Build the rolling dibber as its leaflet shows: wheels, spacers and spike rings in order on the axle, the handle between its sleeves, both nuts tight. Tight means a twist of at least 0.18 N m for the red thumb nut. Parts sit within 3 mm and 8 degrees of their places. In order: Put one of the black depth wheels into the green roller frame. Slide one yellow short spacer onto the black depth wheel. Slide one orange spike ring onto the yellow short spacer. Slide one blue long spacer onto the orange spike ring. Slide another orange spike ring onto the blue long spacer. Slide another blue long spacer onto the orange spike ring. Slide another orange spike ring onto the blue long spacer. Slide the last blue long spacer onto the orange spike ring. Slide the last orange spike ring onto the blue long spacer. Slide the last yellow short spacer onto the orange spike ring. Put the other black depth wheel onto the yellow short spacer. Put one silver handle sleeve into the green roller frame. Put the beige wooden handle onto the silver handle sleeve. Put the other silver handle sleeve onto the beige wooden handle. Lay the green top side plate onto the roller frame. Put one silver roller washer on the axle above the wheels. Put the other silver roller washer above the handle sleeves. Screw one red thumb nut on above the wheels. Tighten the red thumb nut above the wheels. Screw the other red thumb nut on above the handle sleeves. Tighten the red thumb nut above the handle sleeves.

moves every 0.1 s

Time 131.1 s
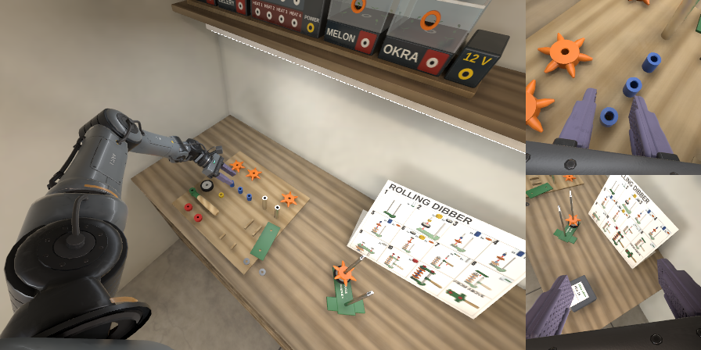C552 R639576206488569572584469544094e577542121 L468696397570571488482500402038e415589348

hold
hold
L500511501
L501522501
L501524499
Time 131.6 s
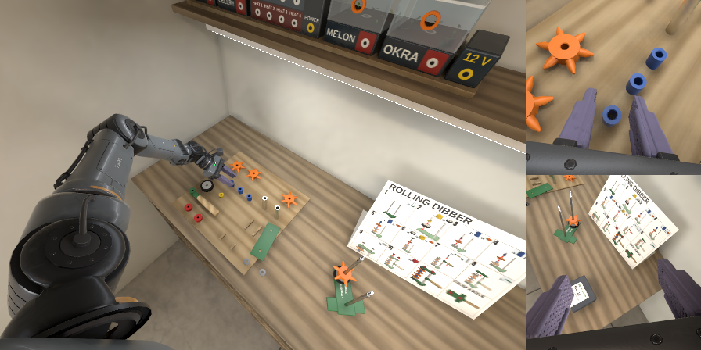C552 R639576206488568572584469544094e577542121 L468701397570571488482500402038e418595347

L499519499
L498510500
L499503500
hold
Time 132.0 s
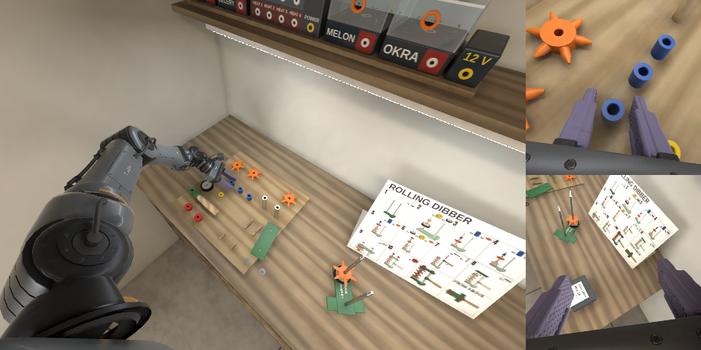C552 R639576206488568572584469544094e577542121 L468706397570571488482501402038e420601346

L500500500500500500471
hold
hold
hold
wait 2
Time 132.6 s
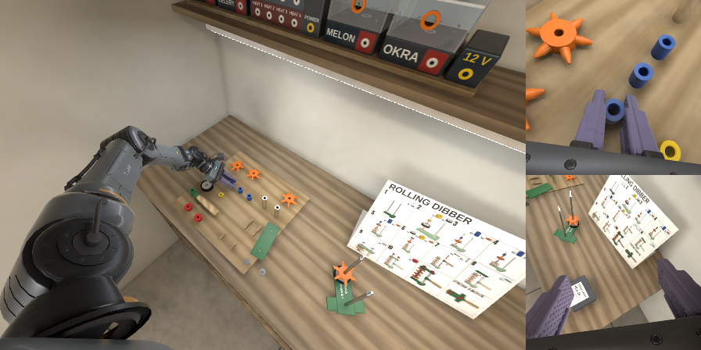C552 R639576206488568572584469544094e577542121 L468706397570571488482500402021e420601346

hold
hold
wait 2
L503485499
L506470495
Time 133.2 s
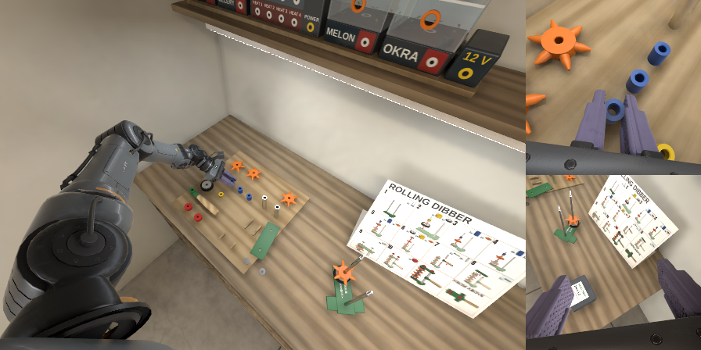C552 R639576205488569572584469544094e577542121 L469701396570571488483501402020e419597347

R499500501 L511466488
L520470477
L530475468
L534478465
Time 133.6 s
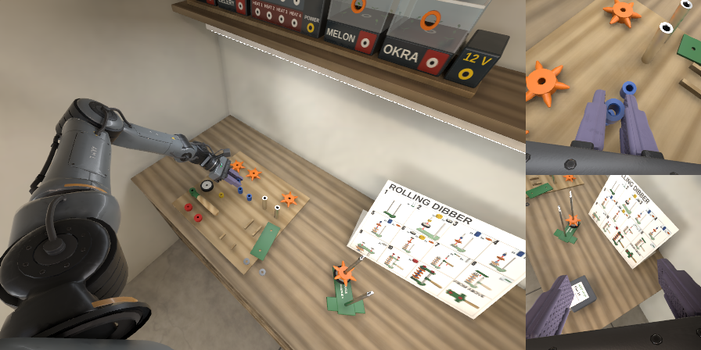C552 R639576206488568572584469544094e577542120 L479689386570571488483501402020e408582346

L536481464
L536482465
L535481465
L535481465
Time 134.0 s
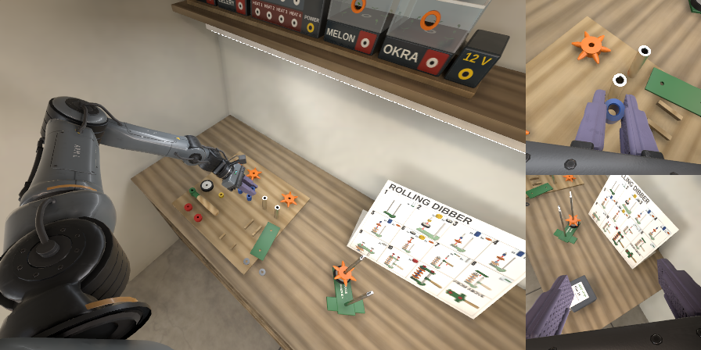C552 R639576206488568572584469544094e577542120 L495681370570571488482501402020e403579343

L534483466
L534483466
L535482467
L536482468
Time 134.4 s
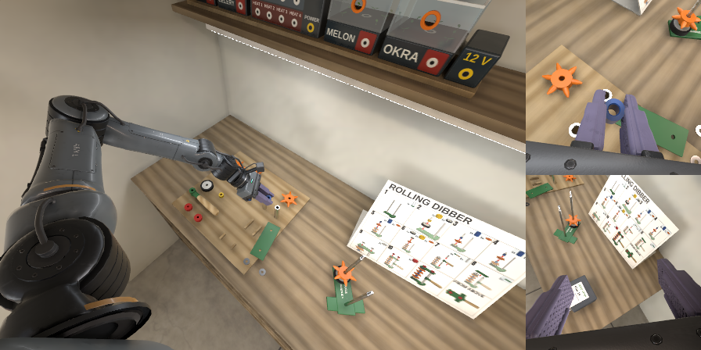C552 R639576206488568572584469544094e577542120 L511673356570571488482501402020e404578344

L538482467
L538483466
L537482465
L535481465
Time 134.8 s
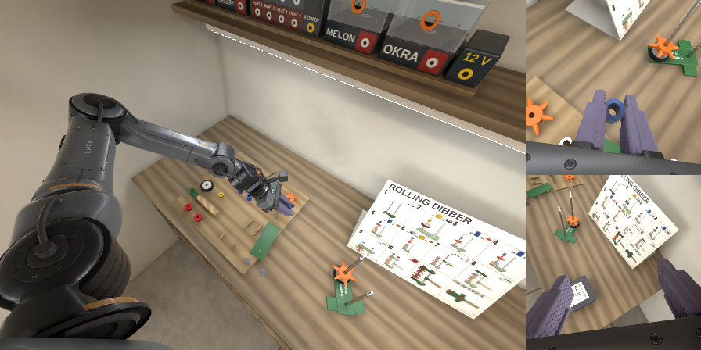C552 R639576206488569572584469544094e577542120 L526666343570571488482501402020e412579348

L535481466
L535482467
L535482466
L536481466
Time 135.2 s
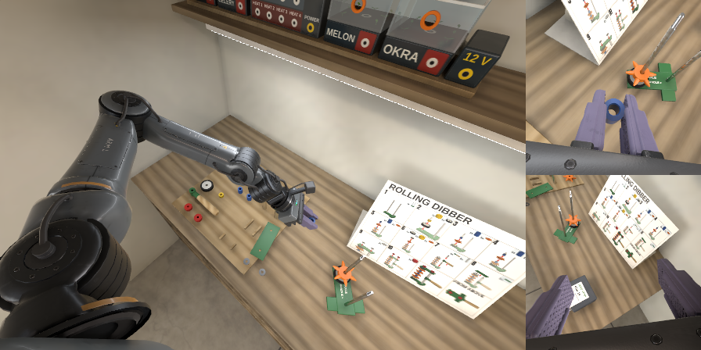C552 R639576206488569572584469544094e577542120 L544657326570571488482500402020e426580352

L536482467e543497507
L536482466
L535483466
L534487468
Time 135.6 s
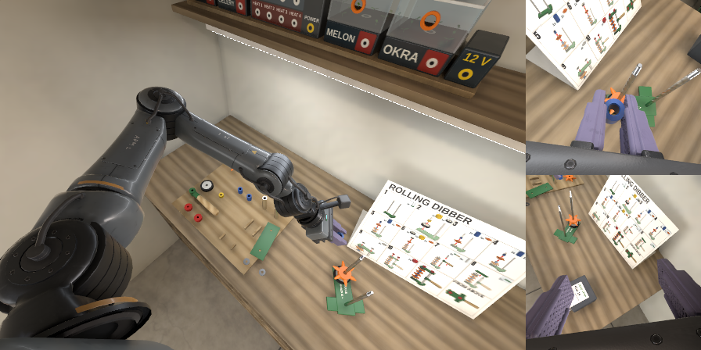C552 R639576206488569572584469544094e577542120 L560649311570571488482500402020e446580355

L528495476
L519501484
L509502491
L504501497
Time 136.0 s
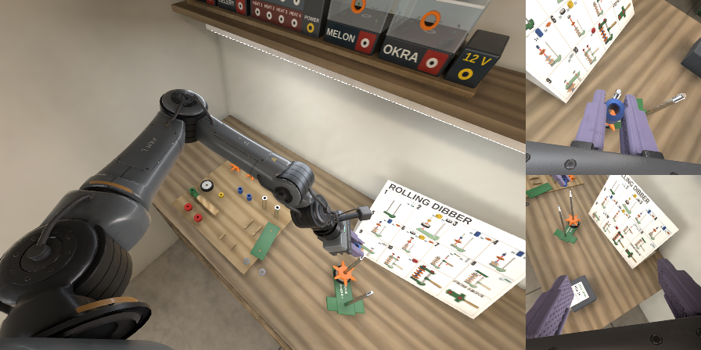C552 R639576206488569572584469544094e577542120 L567649305570571488482501402020e458580354

hold
hold
hold
L507500497
L515501493
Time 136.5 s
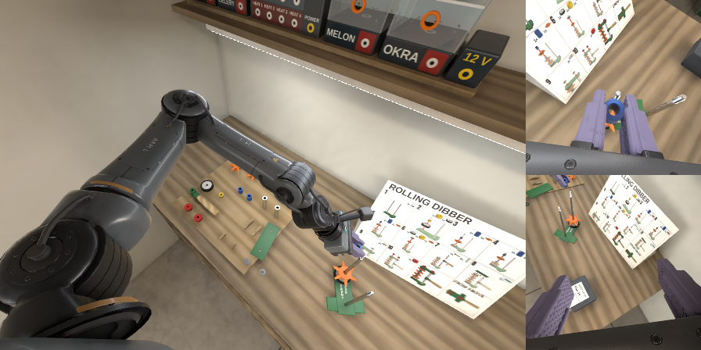C552 R639576206488568572584469544094e577542120 L568649305570571488482500402020e460581353

L516501492
L512502494
L507502497
L504501498
